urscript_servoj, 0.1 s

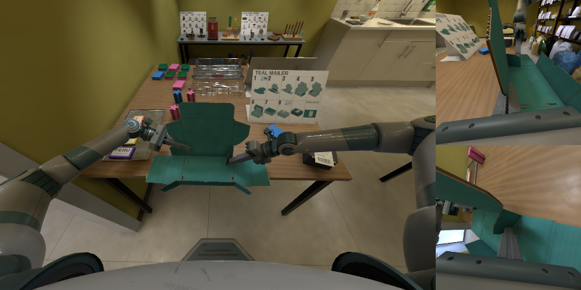R joints 82 49 -114 119 -107 19 -103, 516 -68 821, 16 72 -67, -1 -68 -73, 0. L joints 46 49 -58 90 126 -61 -73, 581 144 848, -6 -90 -42, -99 2 10, 3. Torso joints 681. Base. Head 0 50. Camera 132 1 1402, 64 0 -77, 0 -100 0
servoj([1.4280, 0.8564, -1.9930, 2.0846, -1.8666, 0.3335, -1.7971]) # right
rq_move(255) # right
servoj([0.7953, 0.8470, -1.0096, 1.5727, 2.1925, -1.0626, -1.2809]) # left
rq_move(249) # left
set_torso([0.681])
set_base([0.000, 0.000, 0.0000])
set_head([-0.0014, 0.8732])

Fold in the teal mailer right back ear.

servoj([1.2988, 0.8331, -1.8370, 2.1066, -2.1778, 0.4361, -1.5381]) # right
servoj([0.7901, 0.8491, -1.0075, 1.5795, 2.1902, -1.0505, -1.2826]) # left
rq_move(252) # left
set_base([0.000, 0.000, 0.0001])
